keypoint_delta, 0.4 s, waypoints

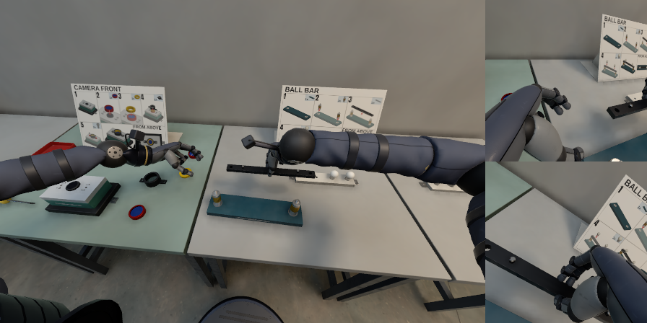R 92 421 382, -10 99 2, 13 -1 99, 18, tips 15 29 124, 24 62 126, 6 62 125, -10 42 56, -22 41 51. L -164 420 402, 74 65 -14, -19 0 -98, 61, tips 15 -9 124, 24 -85 125, 6 -84 125, -10 -40 66, -21 -39 60. Camera 556, 0 71 70, 100 0 0

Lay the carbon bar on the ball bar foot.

R464502446502500514498500485t503528489i498485495m500487494r500500500l500500500 L501499500498501495500501504t500500500i500500500m500501500r500500500l499500500
